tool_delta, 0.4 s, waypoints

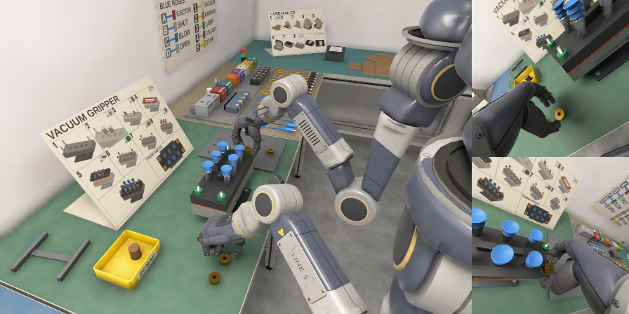R 35 478 724, 1 100 0, -72 1 69, 36, tips 15 21 124, 24 72 126, 6 72 125, -10 40 65, -21 39 59. L -26 566 433, 0 100 0, 92 0 -39, 37, tips 15 -21 125, 24 -73 126, 6 -73 126, -10 -40 66, -22 -39 59. Base. Camera 1411, 0 57 82, 100 0 0

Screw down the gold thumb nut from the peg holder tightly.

R500501500499500403501t500500500i500501499m500501500r500500500l500500500 L500499500500500500501t500500500i500500500m500500500r500500499l500500500 B500500500
